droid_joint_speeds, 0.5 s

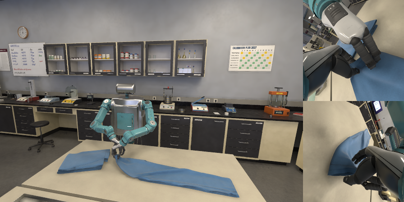R joints 55 9 -61 82 54 -62 -38, 500 64 94, 28 0 -96, 1 100 0, 59, tips 15 10 124, 21 84 125, 4 83 126. L joints 65 21 -62 64 86 -65 -64, 559 73 92, 13 0 -99, 2 100 0, 2, tips 14 -33 124, 23 -49 125, 8 -52 126. Torso joints 342. Base. Camera 1595 531 778, -97 -16 -18, -16 99 1

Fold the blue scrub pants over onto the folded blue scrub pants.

[-0.03, 0.03, 0.01, -0.01, 0.03, 0.03, -0.04, 0.49, 0.000, 0.011, 0.000, 0.000, -0.009, 0.001, 0.000, -0.004, -0.002, -0.04, -0.02, 0.00, -0.05, -0.01, 0.03, -0.05, 1.00, 0.000, 0.000, 0.000, 0.000, 0.000, 0.000, 0.000, 0.000, 0.000, 0.000, 0.000, 0.000, 0.000]
